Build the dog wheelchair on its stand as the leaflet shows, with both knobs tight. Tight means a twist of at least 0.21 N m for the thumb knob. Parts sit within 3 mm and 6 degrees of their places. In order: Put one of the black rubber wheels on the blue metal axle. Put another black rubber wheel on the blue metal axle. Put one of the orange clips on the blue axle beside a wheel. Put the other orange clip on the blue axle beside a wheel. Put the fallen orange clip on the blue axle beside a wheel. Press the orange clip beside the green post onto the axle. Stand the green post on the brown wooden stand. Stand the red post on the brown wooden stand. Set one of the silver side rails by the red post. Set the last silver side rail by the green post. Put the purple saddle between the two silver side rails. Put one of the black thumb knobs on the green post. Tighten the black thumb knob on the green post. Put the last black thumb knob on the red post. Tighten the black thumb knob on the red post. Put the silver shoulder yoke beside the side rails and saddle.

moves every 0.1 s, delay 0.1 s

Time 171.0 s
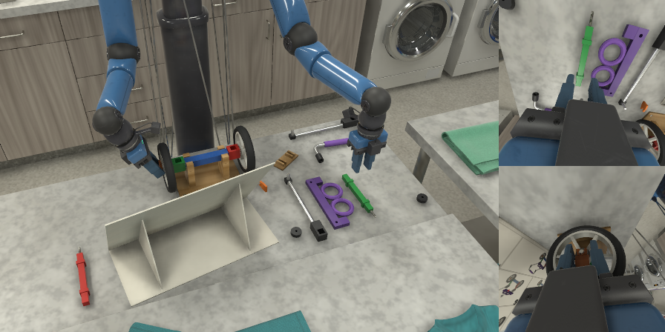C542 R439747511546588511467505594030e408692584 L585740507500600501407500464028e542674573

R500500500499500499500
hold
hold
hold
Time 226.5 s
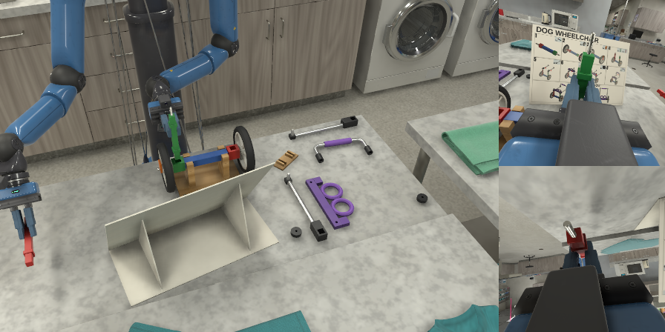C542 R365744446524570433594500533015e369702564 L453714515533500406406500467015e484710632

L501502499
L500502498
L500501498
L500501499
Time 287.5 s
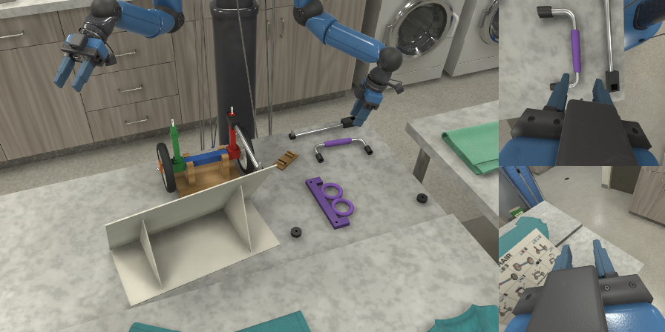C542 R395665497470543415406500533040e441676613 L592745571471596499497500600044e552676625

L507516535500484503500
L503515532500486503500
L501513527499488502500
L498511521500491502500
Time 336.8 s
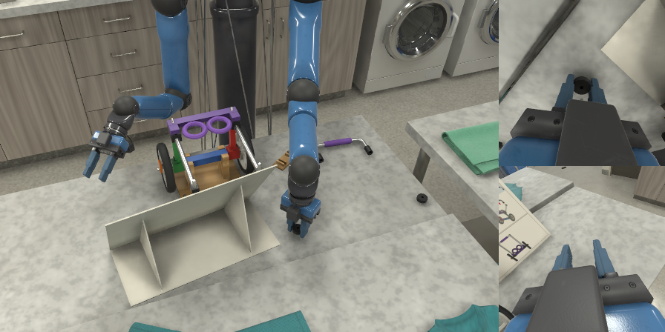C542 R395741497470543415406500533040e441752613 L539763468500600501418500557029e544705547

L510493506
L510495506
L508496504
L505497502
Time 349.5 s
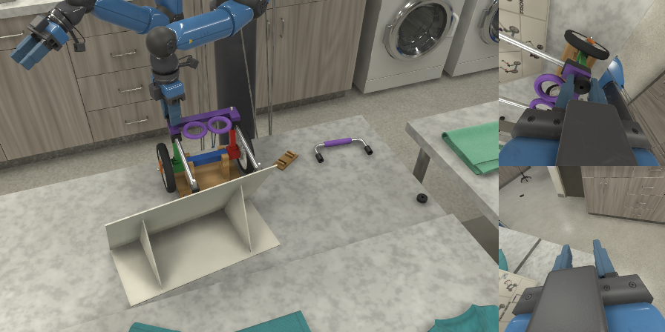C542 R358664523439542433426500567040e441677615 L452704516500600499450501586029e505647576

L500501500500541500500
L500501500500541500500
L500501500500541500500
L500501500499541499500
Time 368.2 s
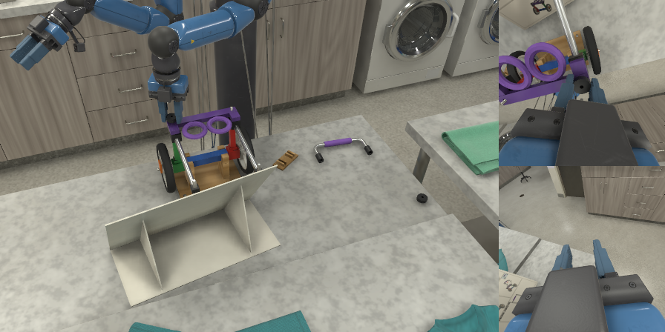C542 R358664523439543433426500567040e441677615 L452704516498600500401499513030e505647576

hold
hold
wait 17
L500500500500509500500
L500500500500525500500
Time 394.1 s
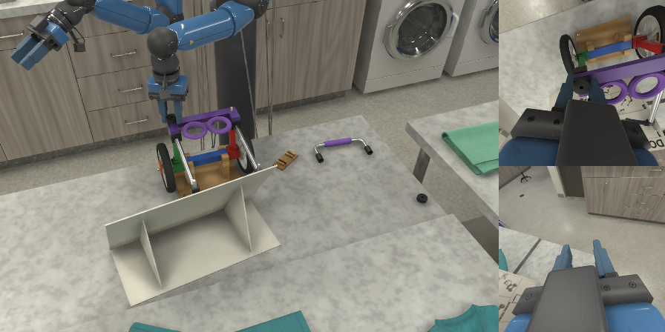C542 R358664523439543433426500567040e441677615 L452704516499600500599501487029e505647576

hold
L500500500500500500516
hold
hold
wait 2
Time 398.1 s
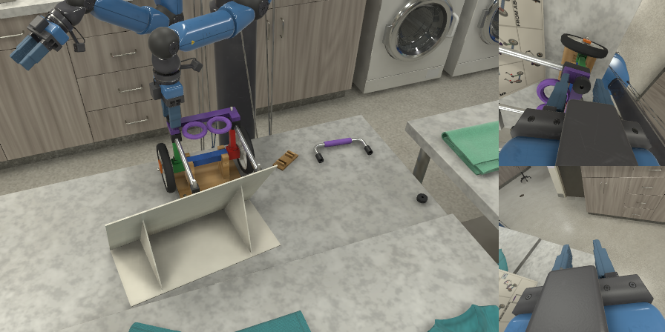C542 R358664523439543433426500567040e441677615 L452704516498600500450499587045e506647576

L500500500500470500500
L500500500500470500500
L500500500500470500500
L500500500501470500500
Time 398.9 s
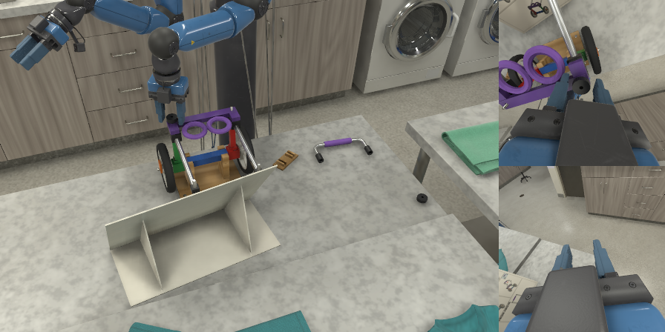C542 R358664523439543433426500567040e441677615 L452704516498600500401498515045e506648576

hold
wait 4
L500499500500500500496
hold
hold
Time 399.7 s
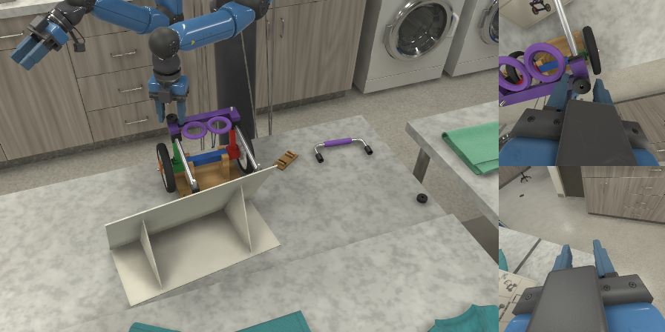C542 R358664523439543433426500567040e441677615 L452704516498600500401498514045e506648576

L500500500
L500500500500500500496
hold
L500500500500500500496
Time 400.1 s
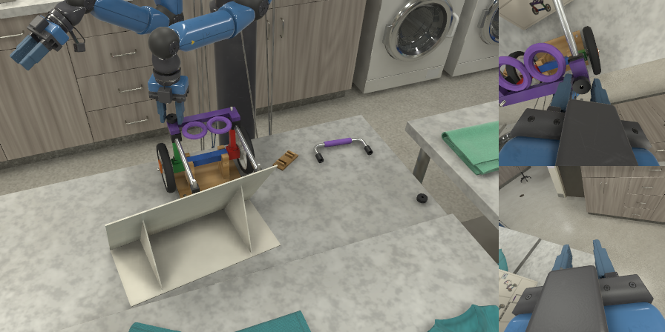C542 R358664523439543433426500567040e441677615 L452704516498600500401498514037e506648576

hold
L500499500500500500496
hold
L500499500500500500496
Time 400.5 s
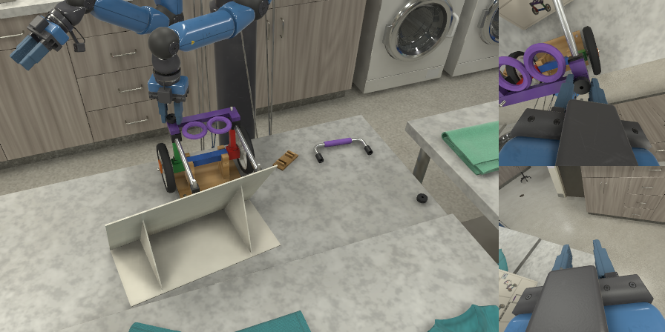C542 R358664523439543433426500567040e441677615 L452704516498600500401498514030e506648576

hold
hold
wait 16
L500499501500509500500
L500499501499525500500
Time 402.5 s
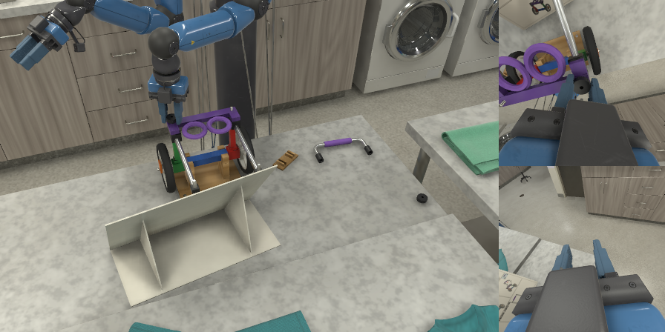C542 R358664523439543433426500567040e441677615 L452704516498600500401498515029e506648576

L500499501499536500500
L500499500500538500500
L500499500500538500500
L500499501499539500500
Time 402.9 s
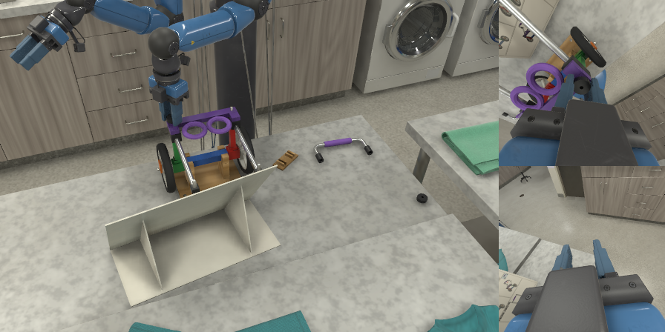C542 R358664523439543433426500567040e441677615 L452704516498600500423498563029e506648576

L500499501499539500500
L500499500499539500500
L500499500499539500500
L500499500499538500500
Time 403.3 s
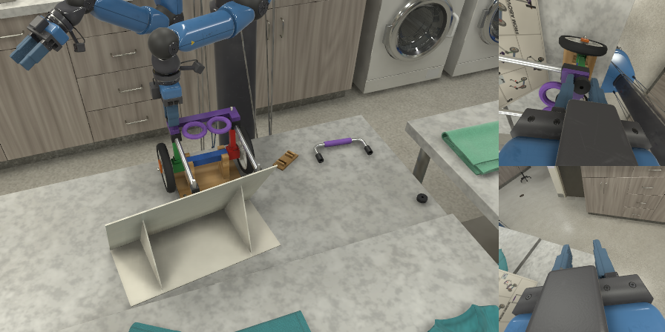C542 R358664523439543433426500567040e441677615 L452704516498600501472499596029e505647576

L500499500499538500500
L500499500499539500500
L501499501499539500500
L501500501499539500500
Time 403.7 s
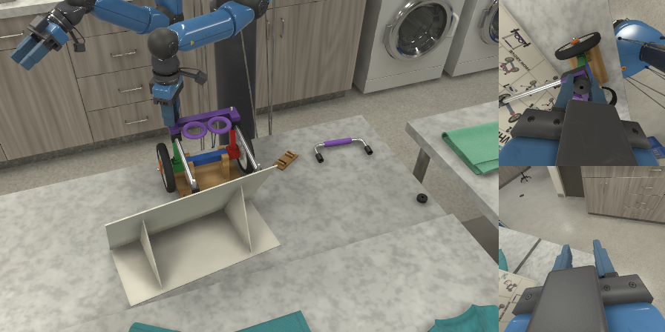C542 R358664523439543433426500567040e441677615 L452704516499600501531499595029e505647576

L500500500499539500500
L501500500499539500500
L501500501499538501500
L501500500499538500500
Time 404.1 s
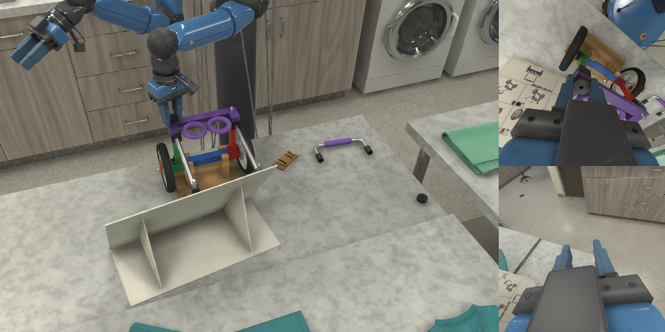C542 R358664523439543433426500567040e441677615 L452704516499600501579500561029e505647576

L501500500499539500500
L500499500500539500500
L500499500500539500500
L500499500499530500500
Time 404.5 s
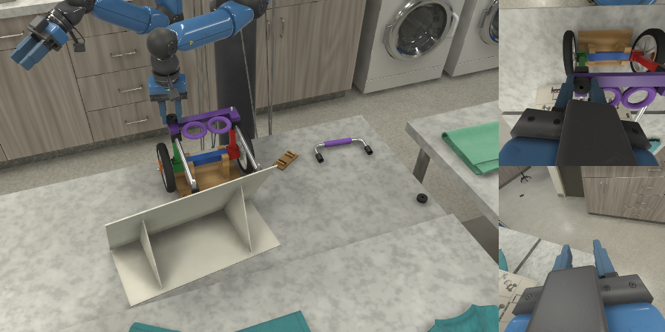C542 R358664523439543433426500567040e441677615 L452704516500600501600500506029e505647576

L500499500499514500500
hold
hold
L500500500500500500516
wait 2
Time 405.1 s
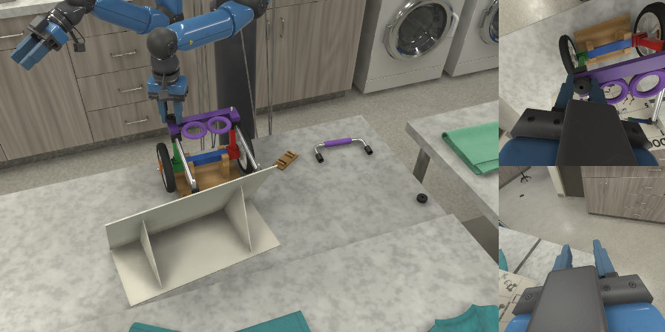C542 R358664523439543433426500567040e441677615 L452704516500600500599500486029e505647576

hold
hold
hold
hold
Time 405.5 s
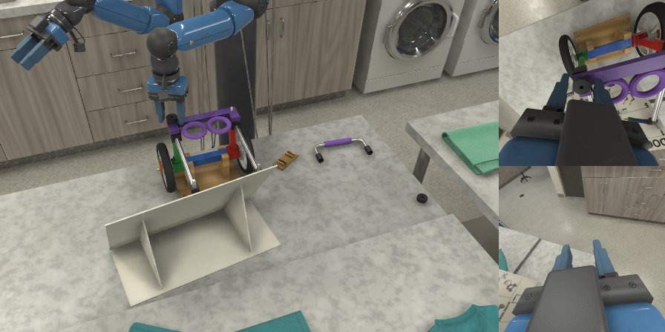C542 R358664523439543433426500567040e441677615 L452705516500600500599500486045e505647576

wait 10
L500499500500493500500
L500499500500481500500
L500500500500473500500
L501500501501470500500
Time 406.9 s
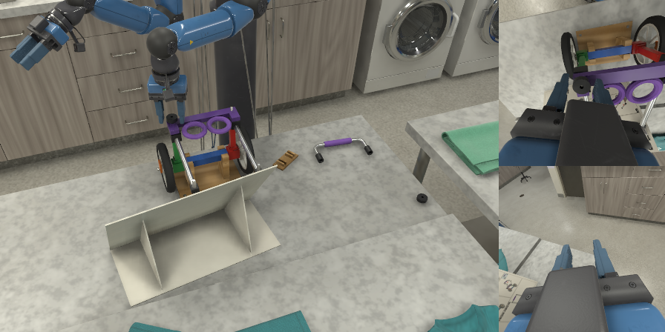C542 R358664523439543433426500567040e441677615 L452704516500600500600500505045e505647576

L501500501501470500500
L500499500500470500500
L500500500500470500500
L500500500501470500500
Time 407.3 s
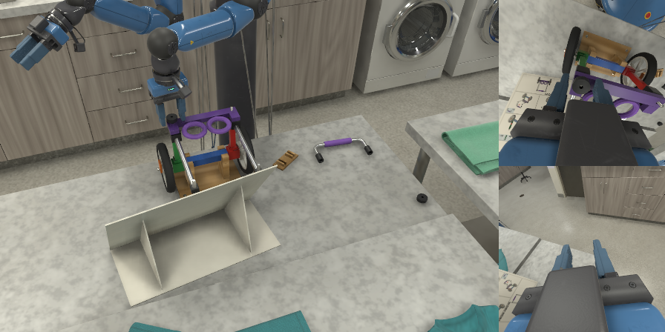C542 R358664523439543433426500567040e441677615 L452704516499600501587500550045e505647576

L501500500501470500500
L500499500500470500500
L500499500500470500500
L500500500500470500500
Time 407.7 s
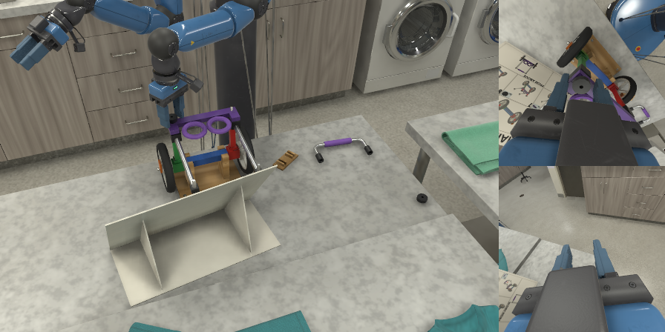C542 R358664523439543433426500567040e441677615 L452704516499600501555500583045e505647576

L500500500501470500500
L500500500501470500500
L500499500500470500500
L500500501500470500500
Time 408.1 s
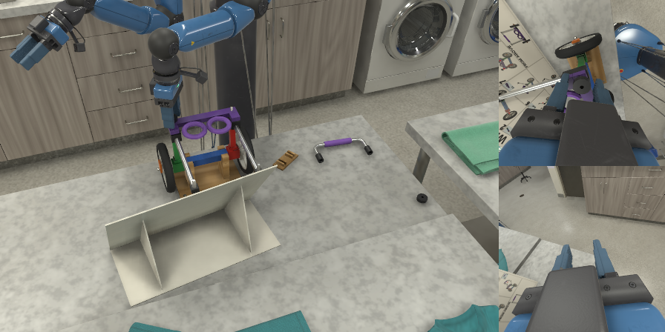C542 R358664523439543433426500567040e441677615 L452704516498600501512499599045e505647576

L500500501501470500500
L500500500501470500500
L500499499500471500500
L500499500500471500500
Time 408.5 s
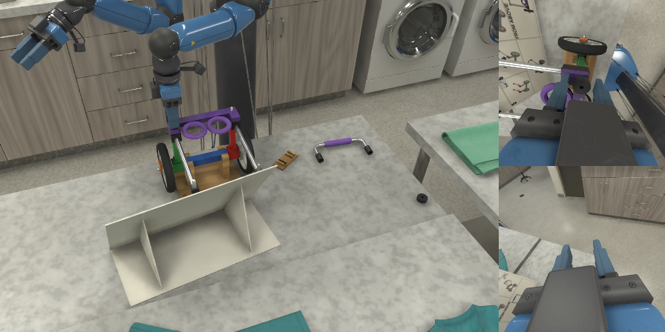C542 R358664523439543433426500567040e441677615 L452705516498600501466498594045e506647576

L500500501501470500500
L500500500501470500500
L500500500500470500500
L500500500500470500500
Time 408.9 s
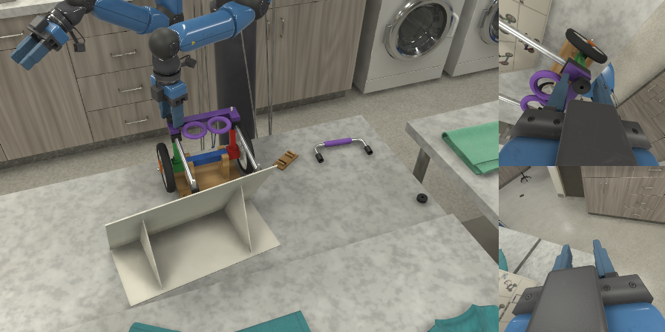C542 R358664523439543433426500567040e441677615 L452704516498600501428498569045e506647576

L500500500500470500500
L500499500501470500500
L500499500501470500500
L500500500500477500500
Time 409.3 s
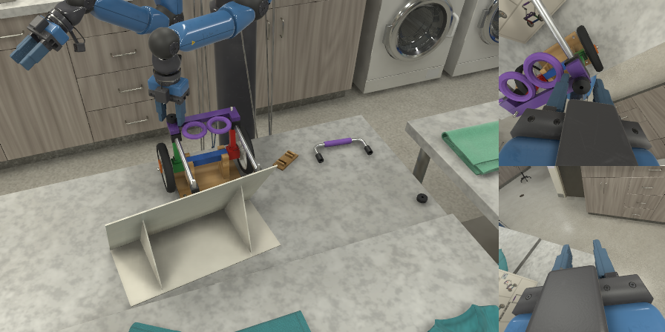C542 R358664523439543433426500567040e441677615 L452704516497600500404498529045e506648576

L500500500500490500500
L500500501500498500500
hold
hold
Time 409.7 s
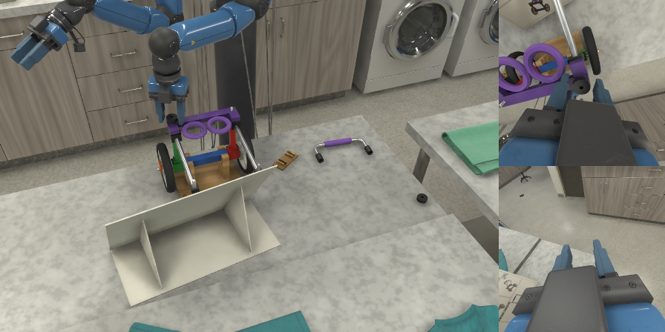C542 R358664523439543433426500567040e441677615 L452704516498600500401498514045e506648576

hold
L501500500
hold
hold
L500499500
hold
L500499500500500500496
L500500500
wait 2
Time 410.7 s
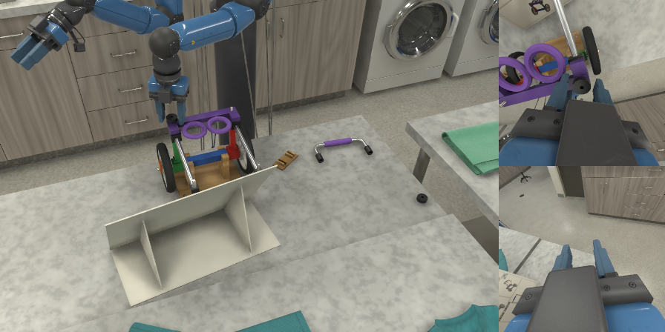C542 R358664523439543433426500567040e441677615 L452704516498600500401498514045e506648576

L500499500500500500496
hold
L500500501500500500496
hold
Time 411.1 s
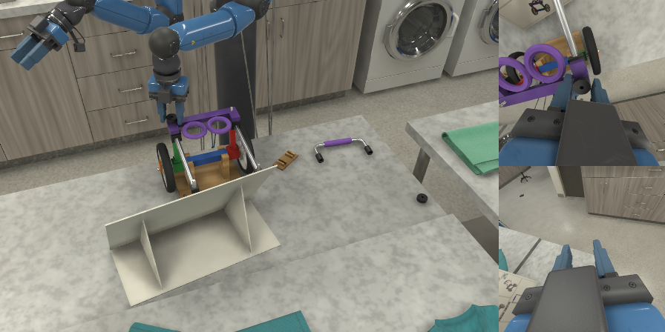C542 R358664523439543433426500567040e441677615 L452704516498600500401498514037e506648576

L500500500500500500496
hold
L500500500500500500496
hold
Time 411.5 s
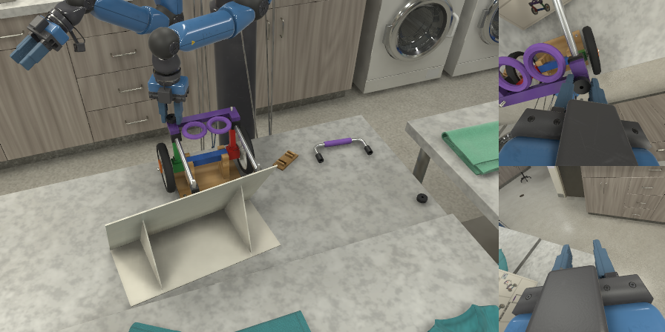C542 R358664523439543433426500567040e441677615 L452704516498600500401498514030e506648576

hold
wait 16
L500500500500509500500
L500500500499525500500
L501500500499535501500
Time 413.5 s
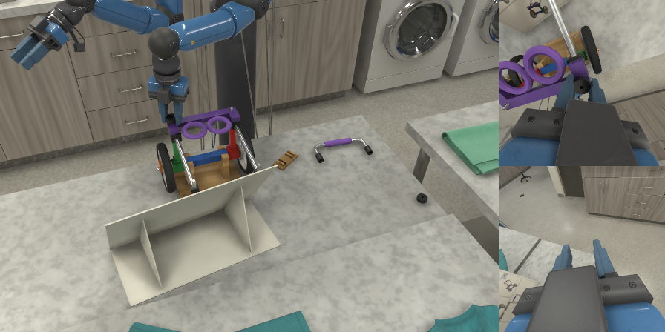C542 R358664523439543433426500567040e441677615 L452704516498600500403498525029e506648576

L501500500500538500500
L500500500500539500500
L500500500499539500500
L501500500499538500500
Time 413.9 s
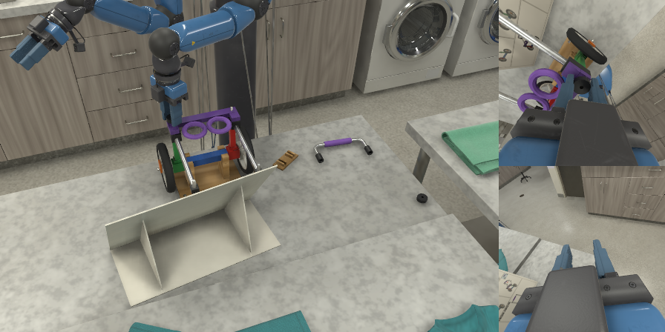C542 R358664523439543433426500567040e441677615 L452704516497600501434498575029e506648576

L501500500499539500500
L500500500499539500500
L500500500499538500500
L501499500499538500500
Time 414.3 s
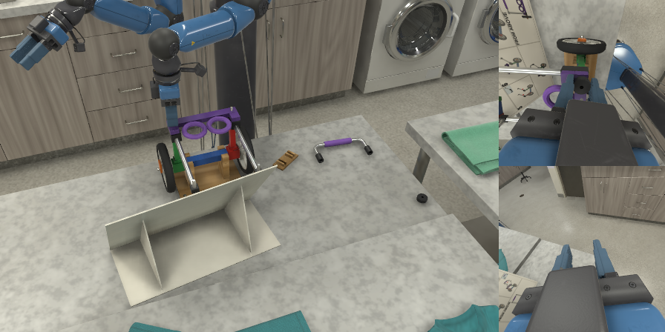C542 R358664523439543433426500567040e441677615 L452705516498600502487498599029e506647576

L501499500499539500500
L501500500499539500500
L500500500499539500500
L500499500499539500500
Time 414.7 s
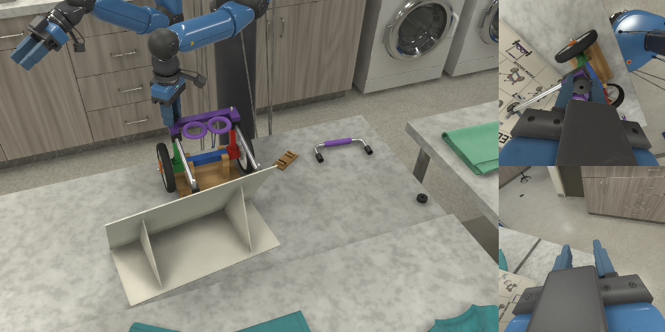C542 R358664523439543433426500567040e441677615 L452705516499600502545499589029e505647576

L500499500499539500500
L500499500499538500500
L500499500499538501500
L500499500499539501500
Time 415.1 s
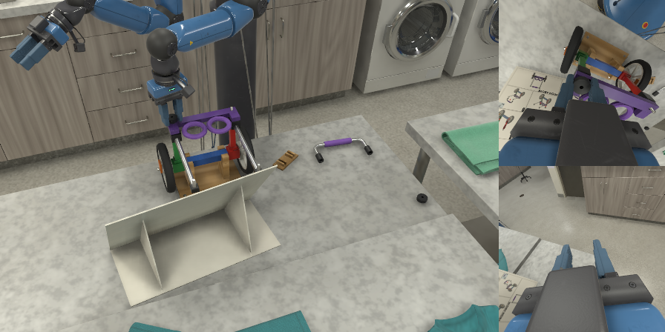C542 R358664523439543433426500567040e441677615 L452705516500600502587499549029e505646575

L500500500499539501500
L500500500499539500500
L500500500499530500500
L500499500499514501500
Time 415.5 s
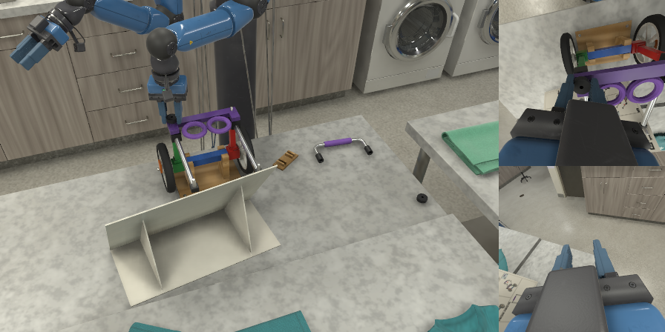C542 R358664523439542433426500567040e441677615 L452705516500600501600500492029e505646576

hold
L500500500500500500500
hold
hold
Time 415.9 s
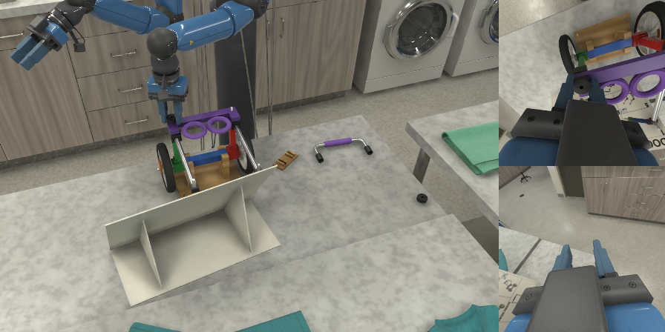C542 R358664523439543433426500567040e441677615 L452705516500600500599500486029e505647576

L500499500500500500516
hold
hold
hold
hold
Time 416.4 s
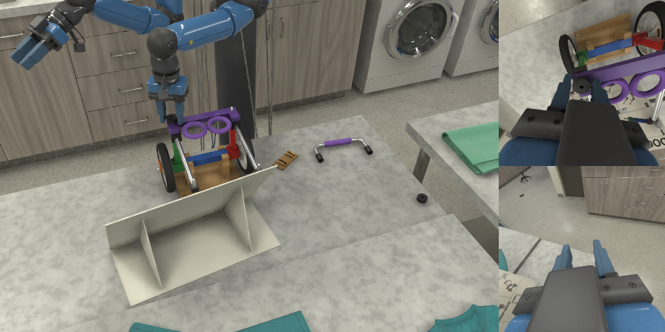C542 R358664523439543433426500567040e441677615 L452704516500600500599500486044e505647576

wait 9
L500500500500500500496
hold
hold
L500500500500500500496
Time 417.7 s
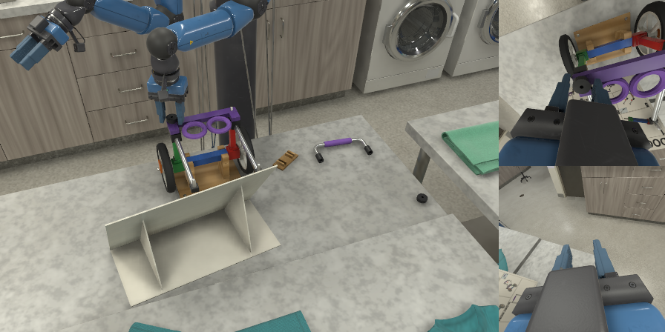C542 R358664523439543433426500567040e441677615 L452705516500600500599500486041e505647576

hold
L501499501500500500496
hold
L500500500500500500496
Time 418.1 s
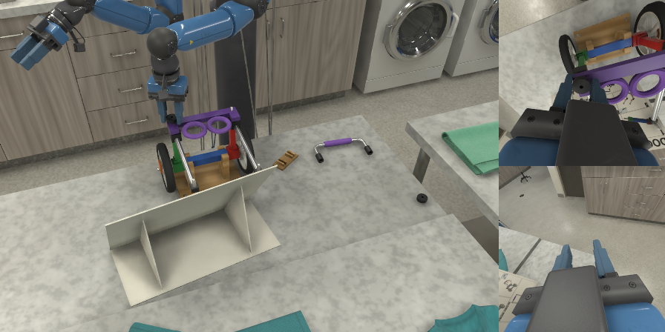C542 R358664523439543433426500567040e441677615 L452704516500600500599500486033e505647576

hold
L500500500500500500496
hold
hold
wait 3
